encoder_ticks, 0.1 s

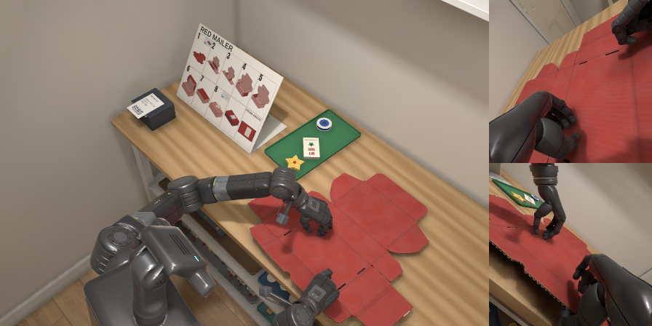R joints 64 44 -67 135 17 -81 65, 473 -90 838, 34 9 -94, 91 24 35, 27, tips 16 17 107, 16 76 107, 6 44 74, -10 40 66, -21 39 60. L joints 70 27 -50 88 63 -72 -4, 596 69 824, 3 -3 -100, -64 76 -4, 16, tips 15 -32 123, 21 -64 125, 4 -62 125, -12 -65 122, -28 -67 110. Torso joints 180. Base. Camera 15 -392 2045, 36 51 -78, 81 -58 -1
2776,2546,1288,3587,2245,1124,2792,27,16,17,107,16,76,107,6,44,74,-10,40,66,-21,39,60,2841,2354,1478,3049,2765,1224,2004,16,15,-32,123,21,-64,125,4,-62,125,-12,-65,122,-28,-67,110,180,0,0,2048

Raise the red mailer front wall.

2780,2543,1290,3586,2251,1120,2791,25,17,18,105,16,76,107,6,44,74,-10,40,66,-21,39,59,2835,2353,1474,3047,2762,1227,2002,15,15,-32,123,21,-63,125,4,-63,125,-12,-65,122,-27,-67,110,180,0,0,2048
